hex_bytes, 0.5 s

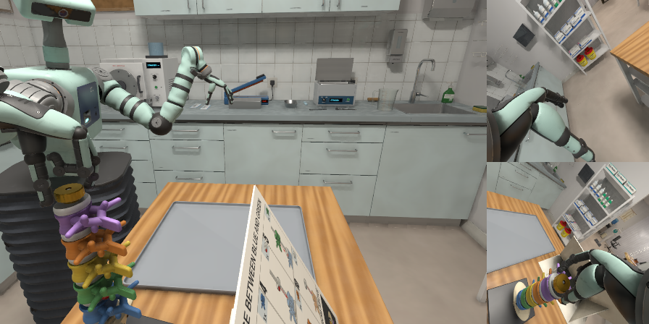R -205 146 288, 0 100 0, 97 0 26, 12, tips -4 22 105, 28 57 106, 5 38 59. L -101 196 1156, 0 100 0, -98 0 -19, 81, tips 13 10 103, 18 -89 104, 3 -90 105. Base. Camera 1305, 0 37 93, 100 1 0

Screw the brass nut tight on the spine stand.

800800800800800800FFF8848588037A97977E9800800800800800800800800800000800800800800800800800800800800800800
